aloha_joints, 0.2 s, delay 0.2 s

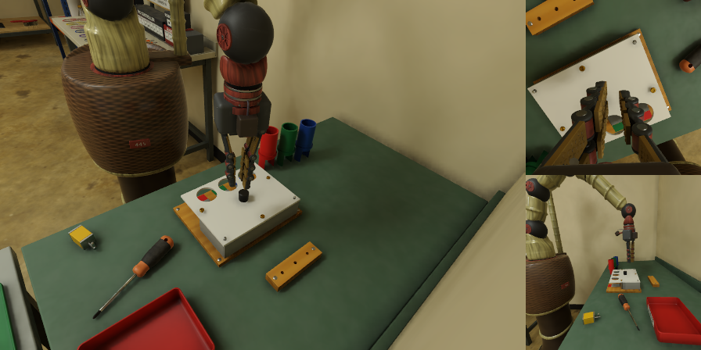R joints -17 20 31 85 0 44 24, 605 178 183, 0 -1 -100, -11 -99 1, 15. Torso joints 300. Base. Camera 1033 9 581, -68 36 -64, 40 91 9
[-0.300, 0.352, 0.535, 1.478, -0.006, 0.775, 0.411, 0.11, 0.300, 0.000, 0.000, 0.000]

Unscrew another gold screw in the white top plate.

[-0.325, 0.390, 0.524, 1.438, -0.005, 0.787, 1.268, 0.11, 0.300, 0.000, 0.000, 0.000]
